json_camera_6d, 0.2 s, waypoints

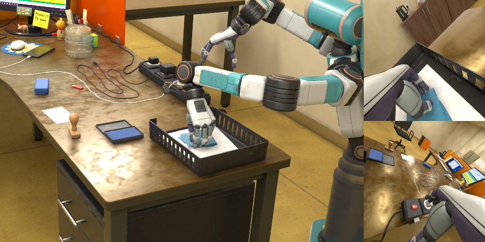R 129 -210 2172, -5 91 41, -96 -15 22, 93, tips 15 -10 122, 21 103 119, 4 105 123, -13 105 119, -28 101 98. L 41 67 1903, -8 87 48, -40 -47 79, 20, tips 12 -25 122, 21 -60 122, 4 -60 123, -13 -61 120, -28 -54 107. Camera 858, 5 -91 -41
{"right": {"position": [0.129, -0.210, 2.172], "rotation": [-0.262, 0.383, -0.886, -0.964, -0.151, 0.220], "gripper": 0.093, "thumb": [0.015, -0.010, 0.122], "index": [0.021, 0.103, 0.119], "middle": [0.004, 0.105, 0.123], "ring": [-0.013, 0.105, 0.119], "little": [-0.028, 0.101, 0.098]}, "left": {"position": [0.041, 0.067, 1.903], "rotation": [-0.914, 0.129, -0.384, -0.398, -0.469, 0.789], "gripper": 0.020, "thumb": [0.012, -0.025, 0.122], "index": [0.021, -0.060, 0.122], "middle": [0.004, -0.060, 0.123], "ring": [-0.013, -0.061, 0.120], "little": [-0.028, -0.054, 0.107]}}

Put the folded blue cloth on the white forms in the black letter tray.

{"right": {"position": [0.130, -0.210, 2.171], "rotation": [-0.263, 0.383, -0.886, -0.963, -0.152, 0.221], "gripper": 0.093, "thumb": [0.015, -0.010, 0.122], "index": [0.021, 0.103, 0.119], "middle": [0.004, 0.105, 0.123], "ring": [-0.013, 0.105, 0.119], "little": [-0.028, 0.101, 0.098]}, "left": {"position": [0.042, 0.067, 1.902], "rotation": [-0.915, 0.129, -0.383, -0.397, -0.470, 0.789], "gripper": 0.021, "thumb": [0.012, -0.024, 0.122], "index": [0.021, -0.061, 0.122], "middle": [0.004, -0.060, 0.123], "ring": [-0.013, -0.060, 0.120], "little": [-0.028, -0.054, 0.107]}}
